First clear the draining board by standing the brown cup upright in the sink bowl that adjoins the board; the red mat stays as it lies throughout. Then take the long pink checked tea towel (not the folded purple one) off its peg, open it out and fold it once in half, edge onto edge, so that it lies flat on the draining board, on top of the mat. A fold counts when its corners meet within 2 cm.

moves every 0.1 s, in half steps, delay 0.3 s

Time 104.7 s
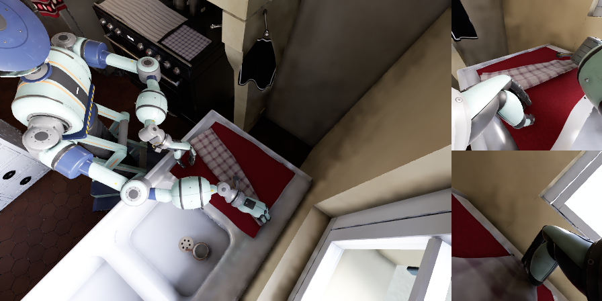C565 R549728277546579459574440468000t521544580i517548625m506543574r490540567e423697297 L467725336517584448413489453020t515471625i521436626m504436625r488434621e419683429

R490506496
hold
R490508498 L498500498
hold
hold
R490508496
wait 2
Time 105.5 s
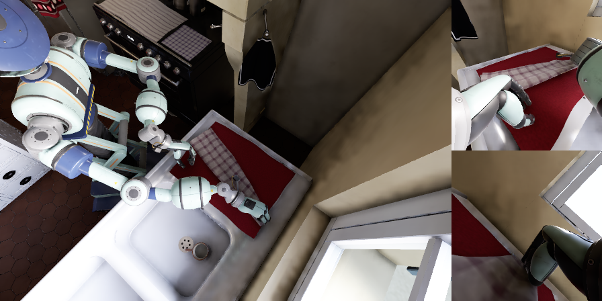C565 R549729277547579459574440469000t521544580i517548625m506543574r490540567e423697298 L467725336517584448413489453020t515471625i521436626m504436625r488435621e419683429

hold
Ri500499499
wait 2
R490498500
R490496498
R490490498500500502500i501497499
R490480500i501495498
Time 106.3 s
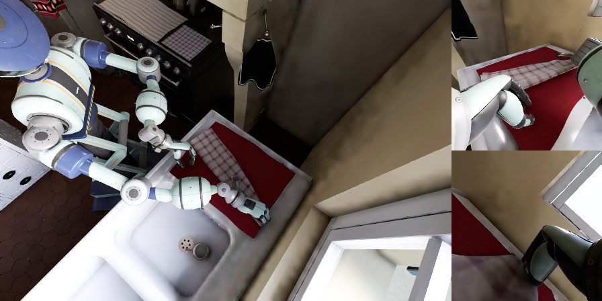C565 R549729276547579459574440468000t521544580i517549624m506543574r490540567e423697298 L467725336517584448413489453020t515471625i521436626m504436625r488435621e419683429

R488470504502504500500i501494498
R488462508504510496500
R486454512510520492500i499502501 Lr500499501
R486450516514528492500i499504502
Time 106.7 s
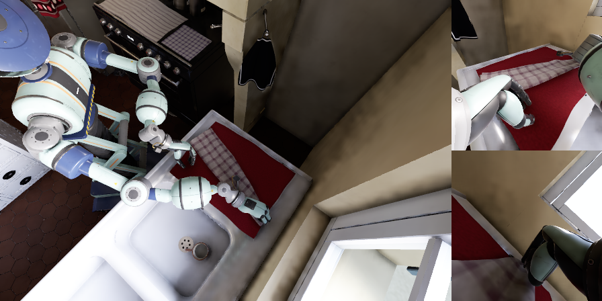C565 R549727276546579459574441469000t521544580i518546623m506543574r490540567e423696297 L467725336517584448413489453020t515471625i521436626m504436625r488436621e419683429

R487446518516532490500i499504502
R484444516516532490500
R484456514514528492500
R486466510510520494500
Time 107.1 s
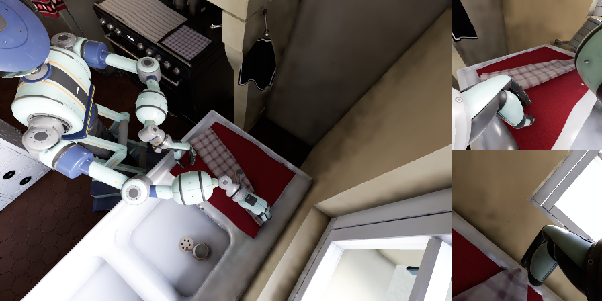C565 R548718279543580459567440455000t521544580i518546624m506543574r490540567e425693299 L467725336517584448413489453020t515471625i521436626m504436625r488435622e419683429

R486482506504510496500
hold
Lr499500500
hold
